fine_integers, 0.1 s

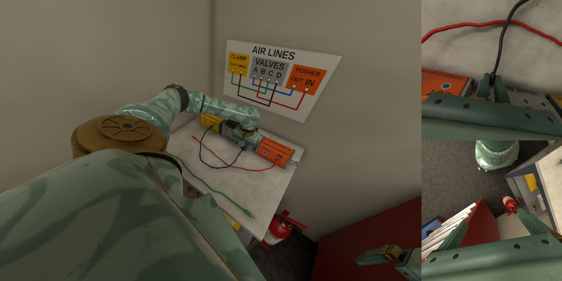R 389 -134 185, 0 0 -100, 0 100 0, 110. L 483 393 55, 12 4 -99, -33 94 -1, 13. Base. Head 59 45. Camera 87 70 585, 37 61 -70, 85 -52 0
38889,-13397,18515,8,-31403,2,11000,48348,39318,5459,-5089,29727,243,1251,0,0,0,10241,7807

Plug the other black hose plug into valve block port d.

38885,-13392,18518,6,-31407,0,11000,48746,39420,5530,-5090,29726,233,11,20,3,0,10226,7804
